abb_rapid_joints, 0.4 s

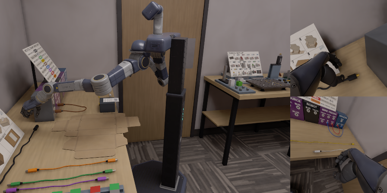R joints 95 30 -61 123 50 -96 4, 379 -331 172, 2 20 -98, 100 -9 0, 28, tips 15 25 124, 24 68 125, 6 69 125, -10 40 66, -21 39 60. L joints 64 73 -90 54 67 -35 33, 639 520 108, 23 -14 -96, -84 -52 -12, 28, tips 15 -25 124, 24 -68 125, 6 -69 125, -10 -40 66, -21 -39 60. Torso joints 652. Base. Camera -341 1410 667, 29 -89 -35, -95 -31 2
T_ROB_R: MoveAbsJ [95.2,30.0,-61.2,123.1,49.6,-95.5,3.6], vmax, fine, tool0;
T_ROB_R: g_MoveTo 28.5;
T_ROB_R: Set_thumb [14.6,25.4,124.3];
T_ROB_R: Set_index [23.9,68.4,125.2];
T_ROB_R: Set_middle [6.2,69.2,125.0];
T_ROB_R: Set_ring [-9.9,40.4,65.8];
T_ROB_R: Set_little [-21.1,39.0,59.6];
T_ROB_L: MoveAbsJ [63.5,73.5,-89.9,53.7,67.1,-35.0,32.5], vmax, fine, tool0;
T_ROB_L: g_MoveTo 28.1;
T_ROB_L: Set_thumb [15.0,-25.4,124.3];
T_ROB_L: Set_index [23.9,-68.3,125.1];
T_ROB_L: Set_middle [5.9,-68.7,125.3];
T_ROB_L: Set_ring [-9.8,-39.9,66.1];
T_ROB_L: Set_little [-21.0,-39.3,59.8];
Set_torso [652.1];
Set_base [0.0,0.0,0.0];

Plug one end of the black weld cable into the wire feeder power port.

T_ROB_R: MoveAbsJ [95.4,29.7,-61.4,123.1,49.5,-95.4,3.4], vmax, fine, tool0;
T_ROB_R: g_MoveTo 28.6;
T_ROB_R: Set_thumb [14.8,25.8,124.3];
T_ROB_R: Set_index [23.9,68.1,125.2];
T_ROB_R: Set_middle [6.1,68.4,125.0];
T_ROB_R: Set_ring [-9.9,40.7,65.4];
T_ROB_R: Set_little [-20.8,39.0,59.6];
T_ROB_L: MoveAbsJ [61.7,69.3,-91.8,48.7,66.7,-29.6,31.1], vmax, fine, tool0;
T_ROB_L: g_MoveTo 28.3;
T_ROB_L: Set_thumb [15.1,-25.2,124.4];
T_ROB_L: Set_index [23.9,-67.4,125.0];
T_ROB_L: Set_middle [5.8,-67.8,125.3];
T_ROB_L: Set_ring [-9.9,-39.8,66.1];
T_ROB_L: Set_little [-21.1,-39.3,59.2];
Set_torso [653.2];
